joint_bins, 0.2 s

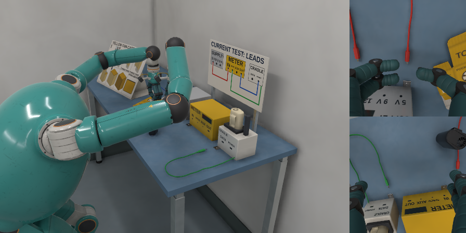R joints 127 36 -53 82 96 -115 -14, 507 -1 190, 0 0 -100, 0 100 0, 126, tips 0 -75 146, 12 74 147, -12 74 147. L joints 101 85 -51 104 99 -102 -36, 505 315 93, 0 0 -100, -15 99 0, 23, tips 0 21 130, 12 -20 131, -12 -20 131. Torso joints 327. Base. Camera 137 -1042 668, 30 85 -43, 94 -33 1

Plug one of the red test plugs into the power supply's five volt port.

127 128 128 128 128 129 128 255 128 128 128 128 128 128 128 128 128 125 128 127 129 126 132 128 46 128 128 128 128 128 128 128 128 128 129 128 128 128
